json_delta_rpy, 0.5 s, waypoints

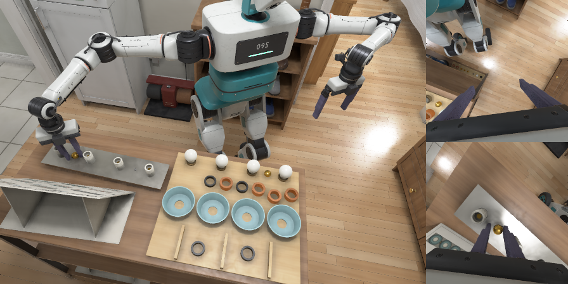R 117 -752 48, 0 0 -100, 2 100 0, 34. L 345 250 162, 0 0 -100, 0 100 0, 128. Base. Camera 865 -495 935, -55 25 -79, 37 93 3

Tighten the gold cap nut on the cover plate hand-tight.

{"right": {"rotation": {"roll": 0.0, "pitch": 0.0, "yaw": 21.6}}, "left": {"position": {"x": -0.8, "y": 0.2, "z": 0.1}}, "base": {"forward": 0.0, "left": 0.1, "turn_left": 0.0}}
